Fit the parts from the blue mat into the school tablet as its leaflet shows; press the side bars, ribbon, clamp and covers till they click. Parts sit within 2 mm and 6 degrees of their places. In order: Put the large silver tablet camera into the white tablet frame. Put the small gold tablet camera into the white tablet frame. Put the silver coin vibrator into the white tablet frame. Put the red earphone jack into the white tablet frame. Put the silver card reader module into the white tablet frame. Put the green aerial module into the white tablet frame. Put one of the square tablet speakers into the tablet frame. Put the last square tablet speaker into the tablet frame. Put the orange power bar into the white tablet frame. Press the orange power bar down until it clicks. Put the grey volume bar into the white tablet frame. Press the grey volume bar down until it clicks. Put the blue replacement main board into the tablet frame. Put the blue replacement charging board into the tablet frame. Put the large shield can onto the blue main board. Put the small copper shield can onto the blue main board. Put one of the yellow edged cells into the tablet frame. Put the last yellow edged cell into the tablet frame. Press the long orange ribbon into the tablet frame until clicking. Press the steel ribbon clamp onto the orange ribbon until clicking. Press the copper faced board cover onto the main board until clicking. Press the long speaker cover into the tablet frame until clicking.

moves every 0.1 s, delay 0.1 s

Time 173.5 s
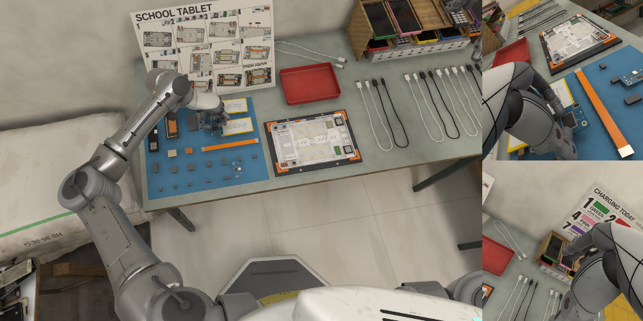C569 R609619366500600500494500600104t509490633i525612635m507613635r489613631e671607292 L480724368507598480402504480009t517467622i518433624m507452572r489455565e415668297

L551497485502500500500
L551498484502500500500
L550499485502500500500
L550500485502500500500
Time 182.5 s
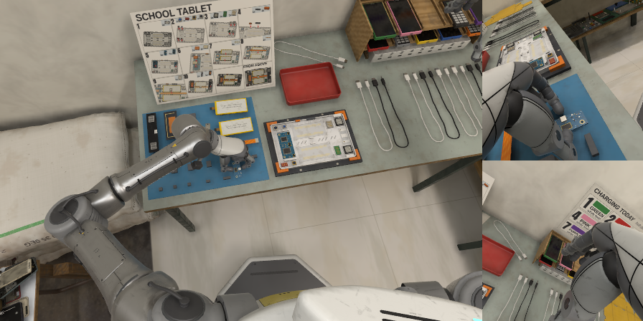C569 R609619366500600500494500600104t509490633i525612635m507613635r489613631e671607292 L496734336509597477402505481013t516470622i518429624m507453580r489456571e406676283

Li500500499
L500502499
L500502499500501500500t501497501i501505500
Lt501496501
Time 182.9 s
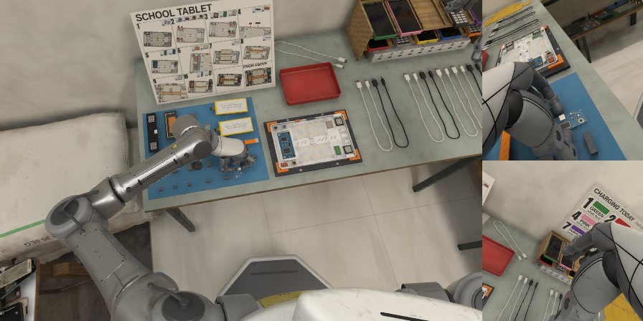C569 R609619366500600500494500600104t509490633i525612635m507613635r489613631e671607292 L496734336509597477402505481012t516470622i518429623m507453580r489456571e406676282

L500502499500500500500
Lt501496501i500501500
Lt500498500i500503499
Lt500495499i500506497m500500497r500500497
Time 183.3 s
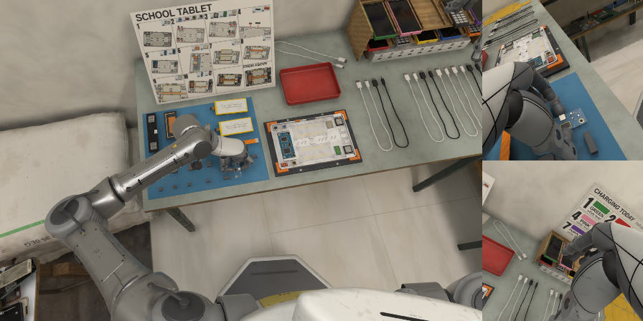C569 R609619366500600500494500600104t509490633i525612635m507613635r489613631e671607292 L495734336509597477402504481010t517469622i518432624m507453580r489456571e406676283

Lt500495499i501507497
Lt500495499i501505498m500500496r500500497
Lt500495499m500500497r500500497
L501501499t500495499m500500497r500500497
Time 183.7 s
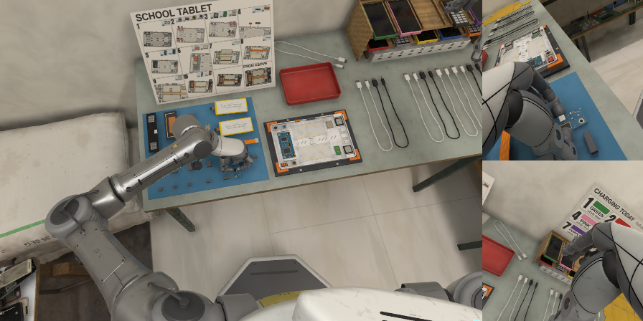C569 R609619366500600500494500600104t509490633i525612635m507613635r489613631e671607292 L495735336509597477402504481008t517468621i519434623m507453576r489456568e406676283

L501500499t500495499i500503499m500500497r500500497
L501499499m500500497r500499497
L501497499
L500493499t500495499m500500497r500499497
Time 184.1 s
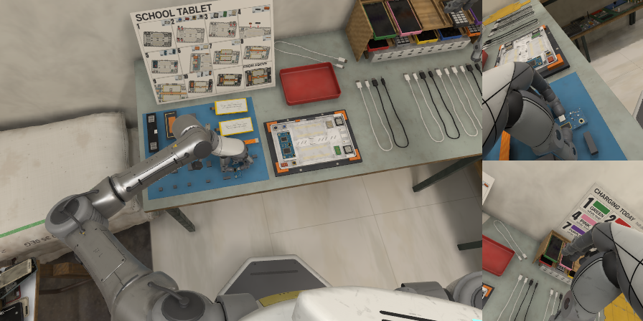C569 R609619366500600500494500600104t509490633i525612635m507613635r489613631e671607292 L496734336509597477402504481008t517469622i519434623m507453572r489456564e406676283

L500487499t500495499i500502500m500499498r500499498
L500485499t500498500i500500501r500499500
L500486499t500499500i500501500m500499501r500500502
L500490499t500498500i501503499m500500503
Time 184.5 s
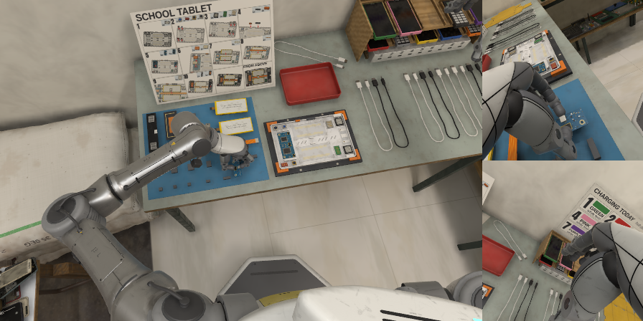C569 R609619366500600500494500600104t509490633i525612635m507613635r489613631e671607292 L496729336509597477402505481007t517467622i518434624m507453570r489454562e405674283

L499495499r500501502
L499498499
Lt500497499m500500501
Lr500500501
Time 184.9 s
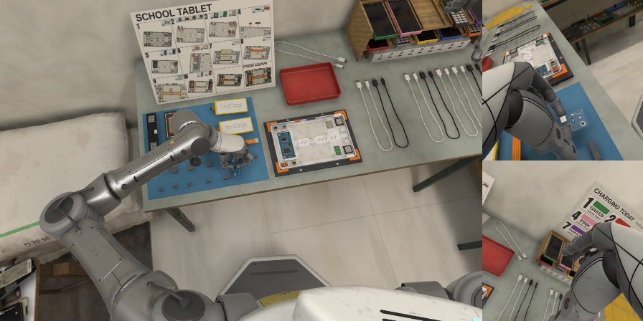C569 R609619366500600500494500600104t509490633i525612635m507613635r489613631e671607292 L496728336509597477402505481007t517467622i519436623m507453573r489455564e405673283

hold
hold
L495498500500500502500
L489498502500500504500
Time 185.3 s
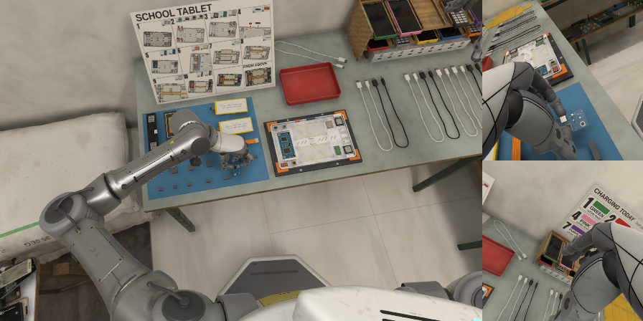C569 R609619366500600500494500600104t509490633i525612635m507613635r489613631e671607292 L496728336509597477402504481007t517467622i519436623m507453573r489455565e405673283

L484498503499500506500
L481499503498500507500
L478501504498500508500
L476502505499500508500
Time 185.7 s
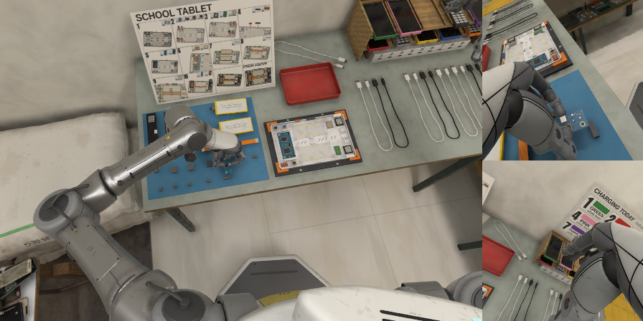C569 R609619366500600500494500600104t509490633i525612635m507613635r489613631e671607292 L488727338500597475402495481006t517467622i519436623m507453573r489455565e404669284

L476503504499500508500
L479503503499500508500
L482504503499500508500i500501500
L486506503498500508500t500499500i500501500
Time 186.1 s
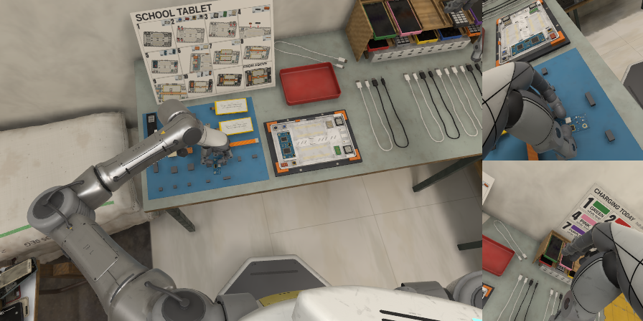C569 R609619366500600500494500600104t509490633i525612635m507613635r489613631e671607292 L478729340488596474403483481003t517465621i519437622m507453573r489455565e402666285

L490507501499500506500t500499501i499501501m500500507r500501506
L494506501500500503500t501497501i500503501
L497505499i500503501r500501505
L500503499t501496500i501504500
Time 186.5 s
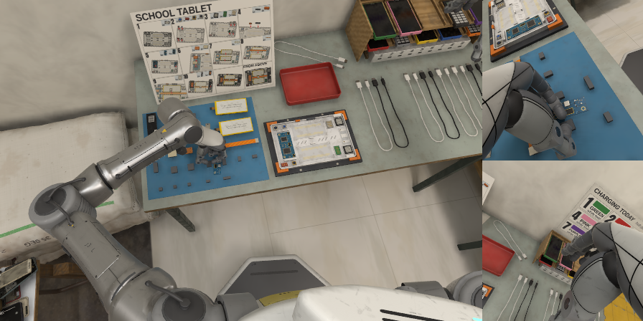C569 R609619366500600500494500600104t509490633i525612635m507613635r489613631e671607292 L473732341481594472405476481000t518463622i519439624m507453579r489456571e403665286

Lt501495500i501505500
L500500499i500504500
Lt501495500
Lt500499500
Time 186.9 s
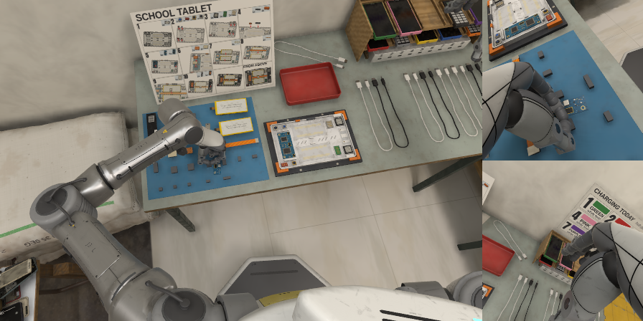C569 R609619366500600500494500600104t509490633i525612635m507613635r489613631e671607292 L474733341481594472405476481000t518458622i520444624m507453580r489457571e403666286

Lt501496498i501504498m500500499r500500499
Lt500494498i501506497m500500496r500500497
Lt500495498m500500498
L500500499t500500499i500500499
Lt499508500i499490500m500500502r500500501
Lt498513500i498484500m500500502r500500503
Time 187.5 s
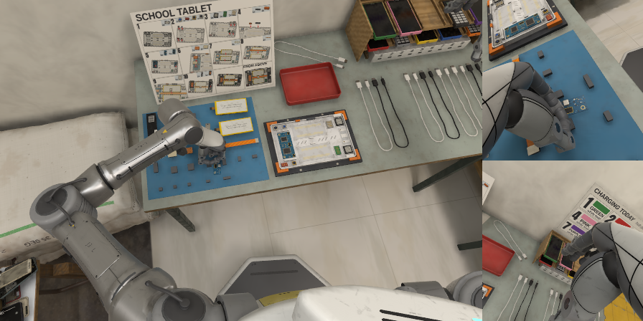C569 R609619366500600500494500600104t509490633i525612635m507613635r489613631e671607292 L473733341481594472405476481000t518457622i520445623m507453577r489457569e403666286

Lt498512501i498484501m500500502
hold
hold
hold
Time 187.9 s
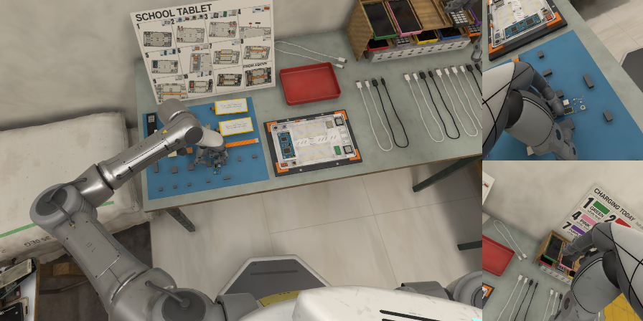C569 R609619366500600500494500600104t509490633i525612635m507613635r489613631e671607292 L473733341481594472405476481012t516470622i518430623m507453580r489457571e403666286

Li499497501
L500498499i499496501
L500497499
L500495499
L500492499500500499500i500501500
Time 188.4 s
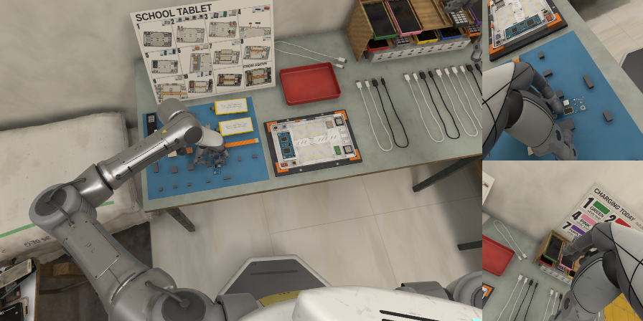C569 R609619366500600500494500600104t509490633i525612635m507613635r489613631e671607292 L473732341482594472405476481015t516470623i517426624m507453580r489457572e403666286

L498488500502501493500
L495486501503501485500
L493488502503501481500e490500484
L493492503503501482500
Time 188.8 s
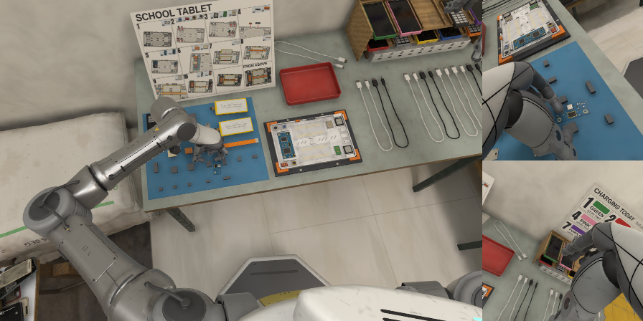C569 R609619366500600500494500600104t509490633i525612635m507613635r489613631e671607292 L473728341492596475403487482014t516470623i517427624m507453580r489457572e400664283

L495496502502500489500
hold
hold
hold
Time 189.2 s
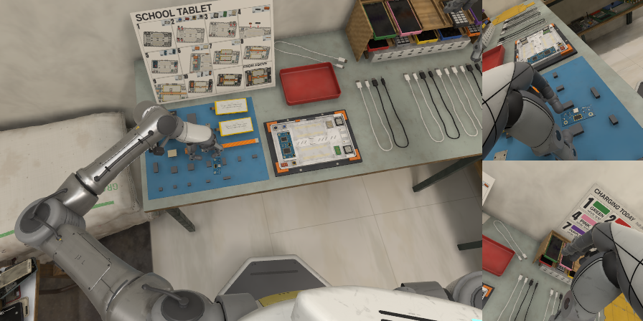C569 R609619366500600500494500600104t509490633i525612635m507613635r489613631e671607292 L472726343509597477402505482014t516470623i517427624m507453580r489457572e398665279

hold
hold
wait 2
L501500499
hold
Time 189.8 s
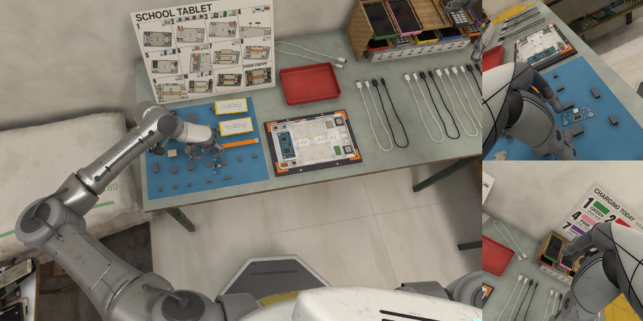C569 R609619366500600500494500600104t509490633i525612635m507613635r489613631e671607292 L472726343508597477402504482014t516470623i517427624m507453580r489457572e398665279

hold
hold
L506502493500503500500
L512505488500505500500
L515510485500505500500
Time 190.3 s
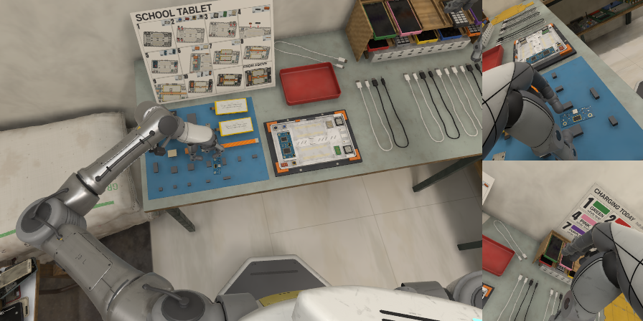C569 R609619366500600500494500600104t509490633i525612635m507613635r489613631e671607292 L473727342508597477401504484014t516470623i517427624m507453580r489457572e399666279

L515514484500505500500
L511515487500505500500
L506513493500505500500
L502508497
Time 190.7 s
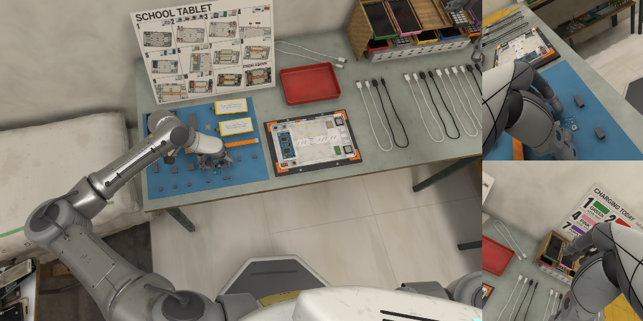C569 R609619366500600500494500600104t509490633i525612635m507613635r489613631e671607292 L479732336506597476400504492014t516470623i517427624m507453580r489457572e400670279

L500504499
L500503499t500501500
hold
hold
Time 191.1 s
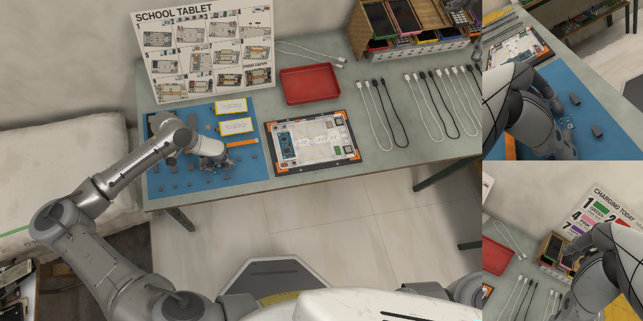C569 R609619366500600500494500600104t509490633i525612635m507613635r489613631e671607292 L479734335505597476400504494014t516470622i517427624m507453580r489457572e401671279

Lt500497501i500504500
Li501505500
Lt501496501
Li501505500
L501502499500501499500t500496501i500505500
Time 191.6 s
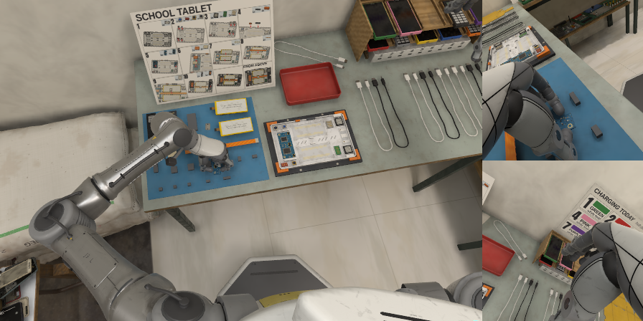C569 R609619366500600500494500600104t509490633i525612635m507613635r489613631e671607292 L479734335505597476400504494011t516469622i518431624m507453580r489457572e401671279

Li500505500
Lt500496501i500505500
Lt500499500i500502499
Lt500496499i501504498m500500499r500500498
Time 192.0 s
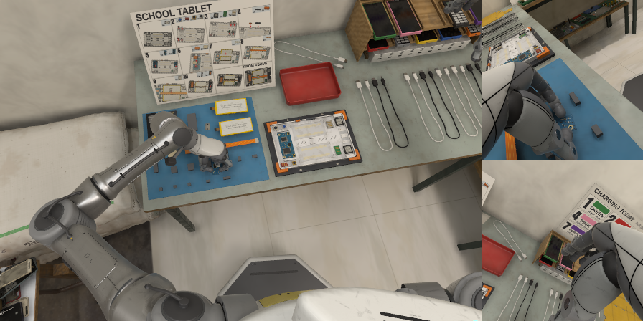C569 R609619366500600500494500600104t509490633i525612635m507613635r489613631e671607292 L479734335506597476400504495008t517469622i518435625m507453580r489457572e401671279

L501502499t500495499i501505497m500500496r500500497
L501501499r500500497
L501500499m500500497r500500497
Lm500500497r500500497
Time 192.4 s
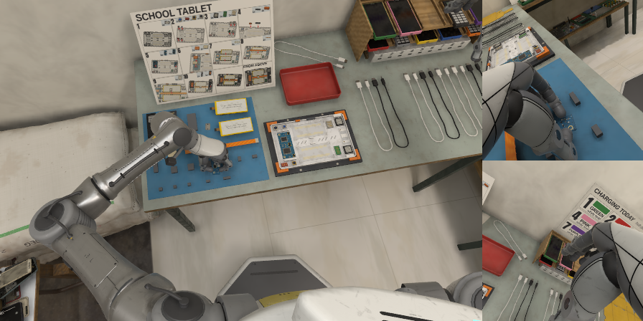C569 R609619366500600500494500600104t509490633i525612635m507613635r489613631e671607292 L479734335506597476400504495009t516469622i519436624m507453576r489457569e401671280

Lm500500497r500500497
hold
Lm500500497r500499497
hold
hold
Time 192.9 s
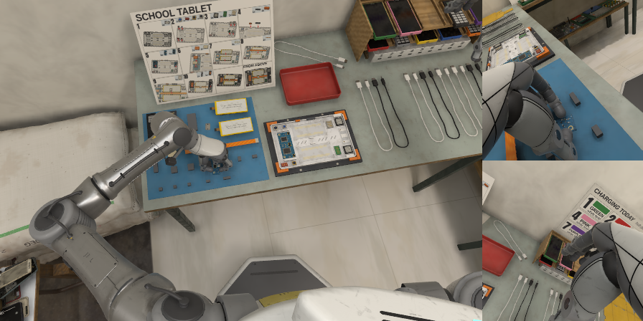C569 R609619366500600500494500600104t509490633i525612635m507613635r489613631e671607292 L479734335506597476400505495009t516469622i519436624m507453573r489456565e401671280

Lm500499498r500499498
L501500499
L501499499
L500498499
L500496499
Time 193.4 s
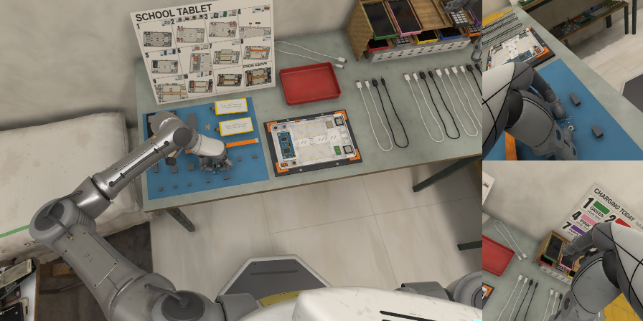C569 R609619366500600500494500600104t509490633i525612635m507613635r489613631e671607292 L480734335506597476400505495009t516469622i519436624m507452570r489455562e401671280

L500493499t501496499i501502499m500500501r500500501
L500490499i500502499m500501502r500500502
L500489499m500501503
L500488499r500500502
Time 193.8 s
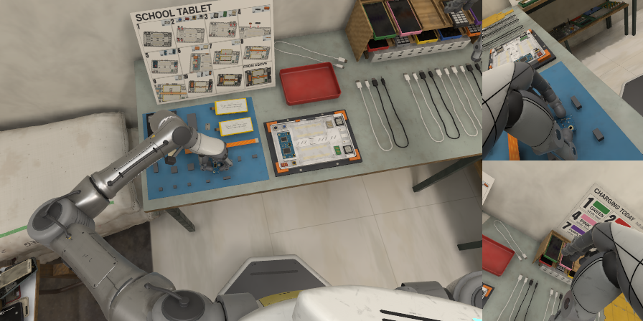C569 R609619366500600500494500600104t509490633i525612635m507613635r489613631e671607292 L480732335506597476400505495009t516469622i519435624m507452570r489455563e401670280

L500489499
L500493499
hold
hold
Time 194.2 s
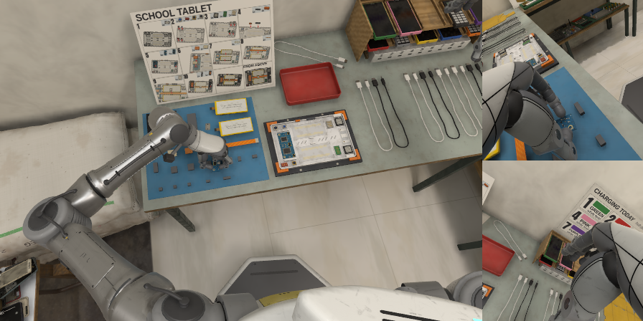C569 R609619366500600500494500600104t509490633i525612635m507613635r489613631e671607292 L480728335506597476400505495008t517468622i518435624m507453572r489455564e400668280

hold
hold
L508497501500499500500
L518494504
L530494507500499499500
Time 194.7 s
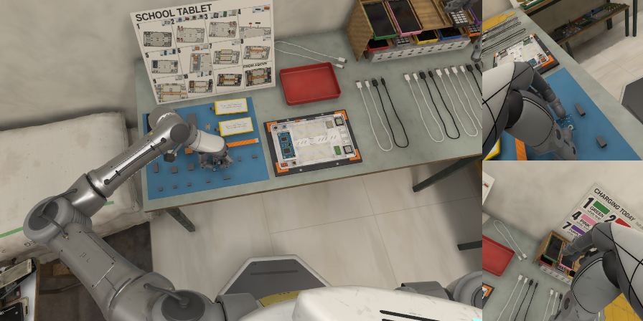C569 R609619366500600500494500600104t509490633i525612635m507613635r489613631e671607292 L481727335506597476400505495008t517468622i518435624m507453572r489455564e401668280

L540494510500498499500e520507524
L547495512500498499500e525508528
L550495512501498499500e529510528
L552496512501498498500e532511527
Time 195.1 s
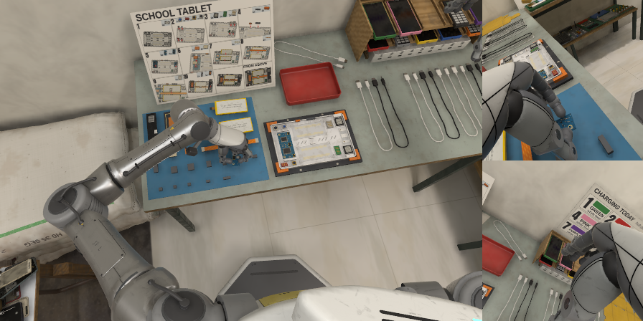C569 R609619366500600500494500600104t509490633i525612635m507613635r489613631e671607292 L498725339507597475400506493008t517468622i518435624m507453572r489455564e409671290

L552496512t501496498i501504499
L552497512501498499500t501495498
L552497512501498498500m500500499r500500499
L551498513501498498500i501506498m500500498r500500498
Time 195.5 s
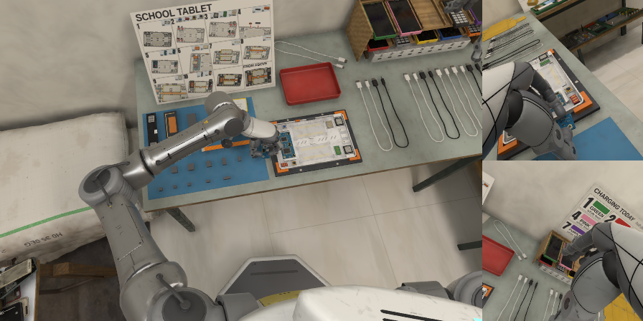C569 R609619366500600500494500600104t509490633i525612635m507613635r489613631e671607292 L521724345509596475401507490008t517468622i519435624m507453572r489455564e424675301

L551499512501498498500
L551499512501498498500m500499498
L551499513501498499500
L551500513501497499500
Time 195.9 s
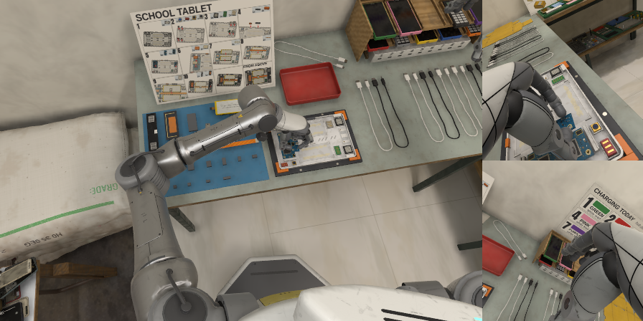C569 R609619366500600500494500600104t509490633i525612635m507613635r489613631e671607292 L544724350512596475401509488008t517468622i519435625m507452570r489455563e442678310

L551500512
L550502512502498498500
L548503512502498498500e547497510
L542504510501498498500
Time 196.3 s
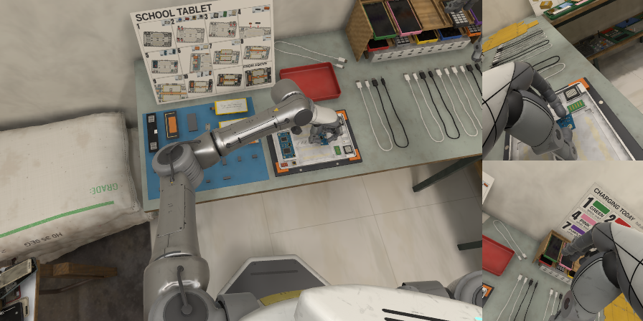C569 R609619366500600500494500600104t509490633i525612635m507613635r489613631e671607292 L567724356514596476402511485008t517468622i519435625m507452570r489455563e463678316

L534505508501497498500
L523507505
L513508503
L505506501
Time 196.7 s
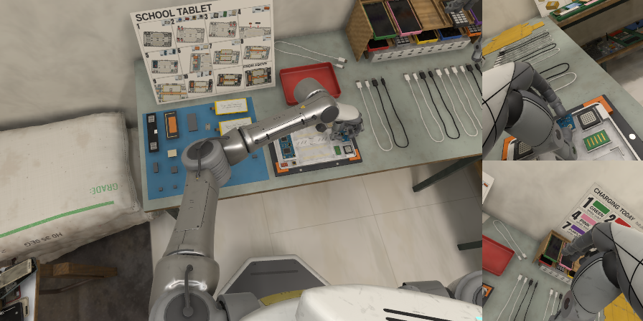C569 R609619366500600500494500600104t509490633i525612635m507613635r489613631e671607292 L583727359516596476402512483008t517468622i519435625m507452570r489455563e479678318

Lt501496499i500505497
L498500499t501497500i500504498m500501501
Lm500501502r500500501
Lm500501503r500500502
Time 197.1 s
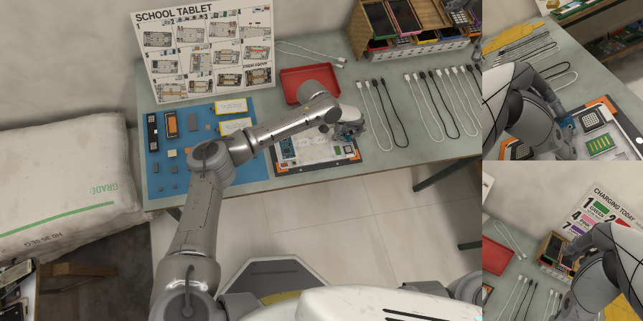C569 R609619366500600500494500600104t509490633i525612635m507613635r489613631e671607292 L585729360517596477402513483009t517468622i518435624m507452570r489455563e481678317

hold
hold
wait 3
L498498499
hold
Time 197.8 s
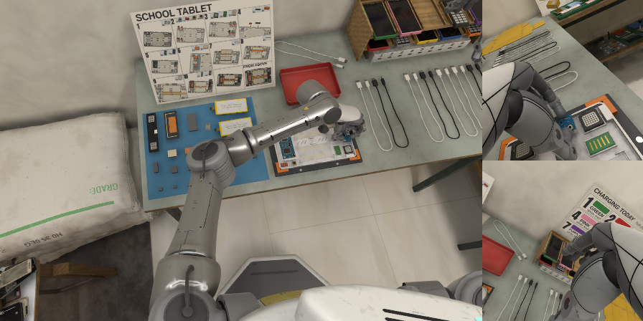C569 R609619366500600500494500600104t509490633i525612635m507613635r489613631e671607292 L584729360517596477402513482008t517468622i518435624m507453573r489455564e481678317

hold
hold
L499500498500499498500
L499501498501498496500
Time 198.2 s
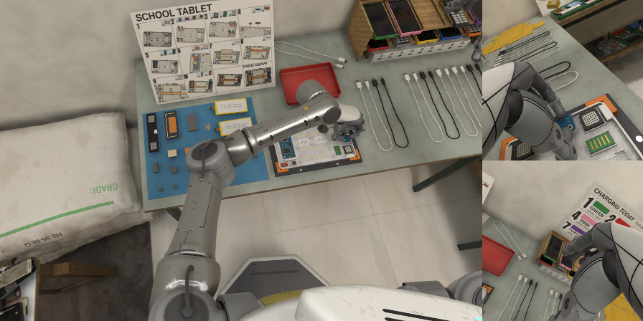C569 R609619366500600500494500600104t509490633i525612635m507613635r489613631e671607292 L584729360517596477402513482008t517468622i518435624m507453573r489455564e480678317

L498501499
L498501499
L500501499
L500501499
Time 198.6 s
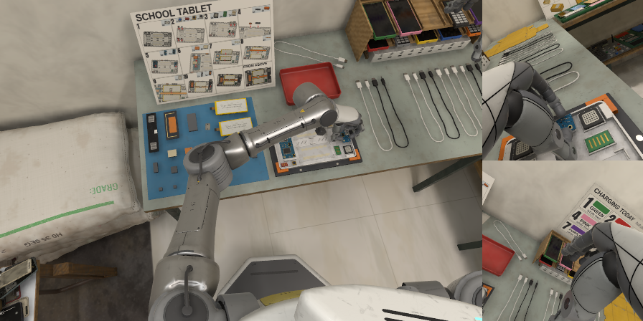C569 R609619366500600500494500600104t509490633i525612635m507613635r489613631e671607292 L584730360520595478403516481008t517468622i518435624m507453573r489455564e479680316

L499501499
L499501498
hold
hold
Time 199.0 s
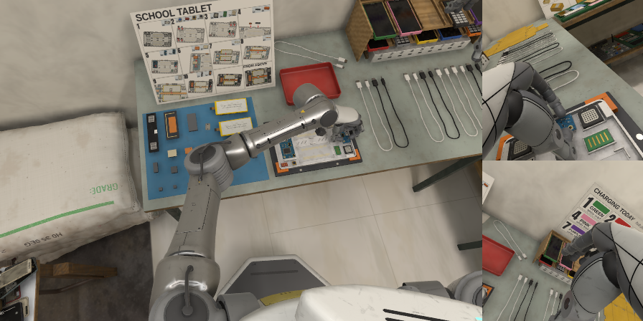C569 R609619366500600500494500600104t509490633i525612635m507613635r489613631e671607292 L584731360520595478403516481008t517468622i518435624m507453573r489455564e479681316

hold
Lt500498499i500501499
Lt500499500i500501500
Lt500501500i500499500
Li500499500
Lt500502500i500498500
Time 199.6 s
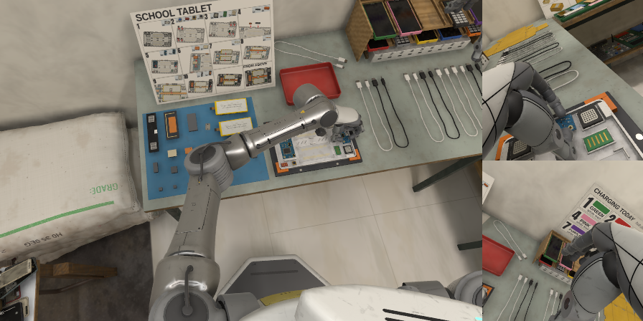C569 R609619366500600500494500600104t509490633i525612635m507613635r489613631e671607292 L584731360520595478403516481008t517468622i518435624m507453573r489455564e479681316

Lt499503500i499495500m500500503r500501503
Lt500502500m500500504
L499499499t500500499i499495500r500501503
L499498499t500498500
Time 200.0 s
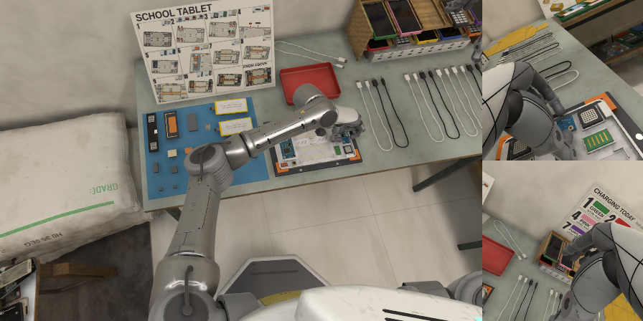C569 R609619366500600500494500600104t509490633i525612635m507613635r489613631e671607292 L584731360520595478403516481013t516471622i518430624m507453576r489456567e479681316

L499497499
L499494501i500500499m500500502r500500502
L498490504i500501500
L495488510i500501500m500500503r500500502
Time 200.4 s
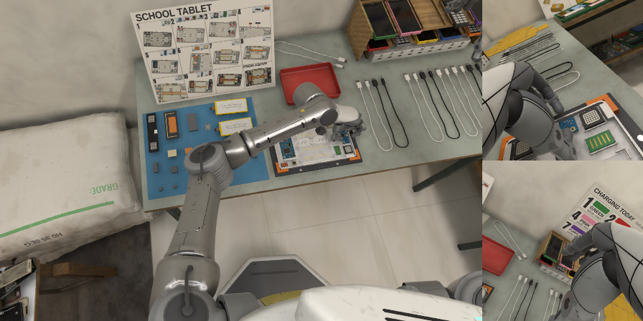C569 R609619366500600500494500600104t509490633i525612635m507613635r489613631e671607292 L584729361520595478403516481012t516469622i518428624m507453578r489456569e479680316

L490488518r500500502
L489490518
L493493513
L497496506
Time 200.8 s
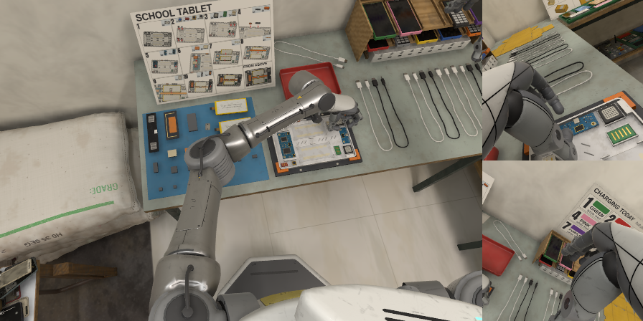C569 R609619366500600500494500600104t509490633i525612635m507613635r489613631e671607292 L581725368521595478403516481012t516469622i518429624m507453580r489456571e480676318

hold
L499499499
hold
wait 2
L491497498t500503500i500497500
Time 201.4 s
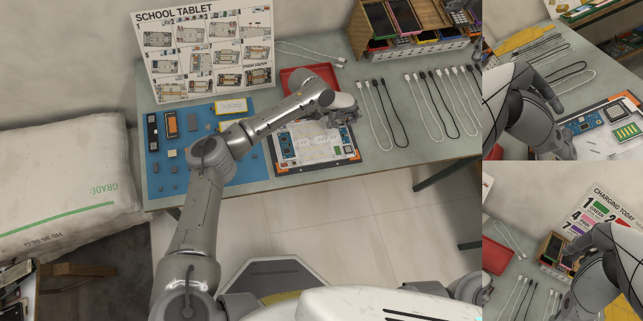C569 R609619366500600500494500600104t509490633i525612635m507613635r489613631e671607292 L581725369520595478403516481012t516469622i518429624m507453580r489456571e481675319

L480495496
L468495494500500501500e471500499
L458495493e463499498
L451496492499500501500t500501500
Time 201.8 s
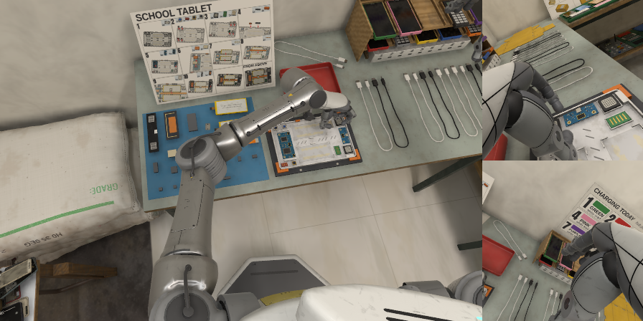C569 R609619366500600500494500600104t509490633i525612635m507613635r489613631e671607292 L573724368520596478403516481016t516471622i518426624m507453580r489456571e472676319

L448497491
L448497491499501501500
L447498491499501502500
L446499490
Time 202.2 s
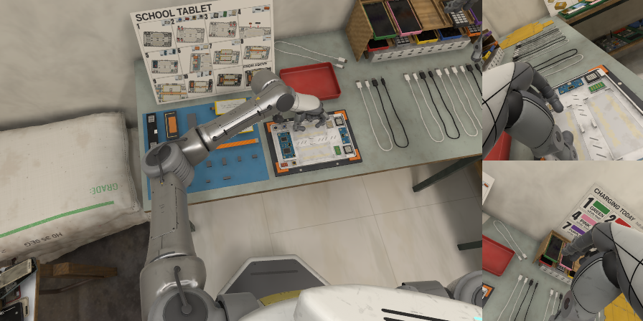C569 R609619366500600500494500600104t509490633i525612635m507613635r489613631e671607292 L551722366519596479403515481017t516472622i518426624m507453580r489456571e452677315

L447498491499501501500
L447498491499501502500e465493486
L447499491e466492485
L446499491
